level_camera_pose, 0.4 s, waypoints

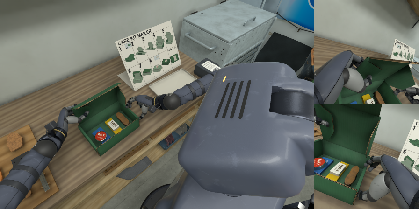R -86 683 503, -47 88 -11, -67 -27 69, 66, tips 13 8 124, 27 92 125, 6 87 125, -9 41 65, -21 39 58. L -287 597 440, 68 37 64, 64 12 -76, 6, tips 16 -37 120, 21 -57 123, 4 -60 122, -12 -59 120, -28 -64 109. Base. Camera 1578, 3 78 63, 100 -4 0
R479671376453588489433473569066t500500500i500500500m500500500r500500500l500500500 L428649360568537564564512424006t500500500i500500500m500500500r500500500l500500500 B500500500

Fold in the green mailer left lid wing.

R479673376456589487432477570065t503499500i497494501 L428650360568537564564512424000t501483494i499527490m500514499r501501499l500513500
